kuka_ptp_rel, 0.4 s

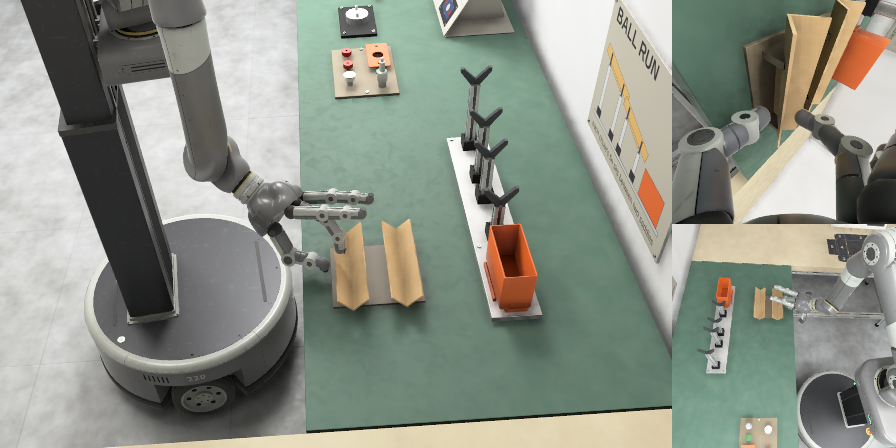R joints 74 52 -1 121 -26 -60 2, 349 -539 58, 66 -50 -56, 62 -4 78, 28, tips 0 -28 175, 30 124 157, 0 23 178, -30 125 157. Torso joints 803. Camera 234 -1493 1068, 10 71 -70, 98 -18 -5

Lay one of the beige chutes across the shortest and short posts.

PTP_REL {A1 -0.81, A2 2.33, A3 0.33, A4 -2.90, A5 0.68, A6 0.81, A7 -0.13}
GRIP(13.7)
SET_thumb({thumb_x 0.0, thumb_y 5.7, thumb_z 0.2})
SET_middle({middle_x 0.0, middle_y -6.0, middle_z 0.0})
